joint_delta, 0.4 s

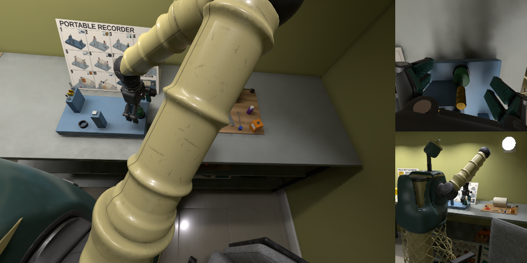R joints 133 16 39 124 -64 -43 -11, 571 -23 79, 1 -1 -100, -100 4 -1, 112. Torso joints 631. Base. Camera 156 -325 752, 51 4 -86, 27 -96 11

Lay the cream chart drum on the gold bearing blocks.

R508507504501510491490500
